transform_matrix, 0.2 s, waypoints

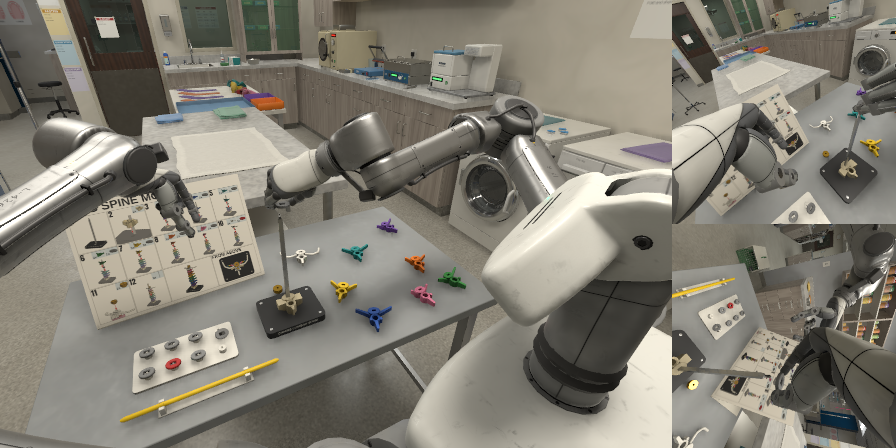R 592 37 1070, 69 -5 -72, 12 99 5, 14, tips 15 29 134, 16 73 135, 7 47 76, -11 44 67. L 628 215 1063, -13 -32 -94, -93 38 0, 21, tips 14 -25 134, 17 -76 136, 7 -47 81, -11 -43 71. Base. Camera 7 287 1394, 72 -47 -51, -55 -84 0
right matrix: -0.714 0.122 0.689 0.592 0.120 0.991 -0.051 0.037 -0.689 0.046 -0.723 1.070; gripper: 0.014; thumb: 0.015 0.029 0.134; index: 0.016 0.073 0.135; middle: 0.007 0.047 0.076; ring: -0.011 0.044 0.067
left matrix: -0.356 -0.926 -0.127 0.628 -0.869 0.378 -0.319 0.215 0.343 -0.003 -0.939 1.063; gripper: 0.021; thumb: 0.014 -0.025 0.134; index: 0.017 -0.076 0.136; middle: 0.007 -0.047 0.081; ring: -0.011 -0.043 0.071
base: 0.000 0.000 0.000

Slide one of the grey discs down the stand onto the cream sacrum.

right matrix: -0.712 0.117 0.692 0.593 0.119 0.992 -0.045 0.046 -0.692 0.050 -0.720 1.061; gripper: 0.000; thumb: 0.015 0.033 0.134; index: 0.016 0.069 0.135
left thumb: 0.015 -0.025 0.134; index: 0.017 -0.076 0.135
